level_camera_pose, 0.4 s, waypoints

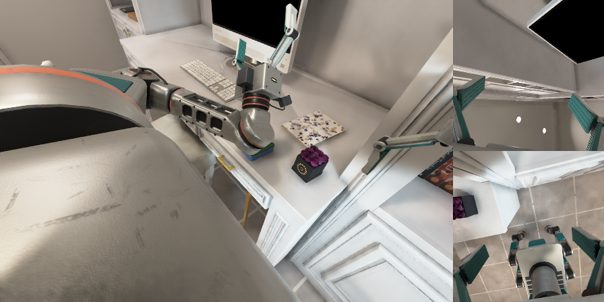R 301 283 147, 0 100 0, 59 0 -81, 144. L 89 144 536, 11 -61 78, -60 59 54, 144. Camera 489, 0 74 67, 100 0 0
R575571287500600500559500419144 L522536384511439578440559554144

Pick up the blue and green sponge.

L530551388527468591471587539144
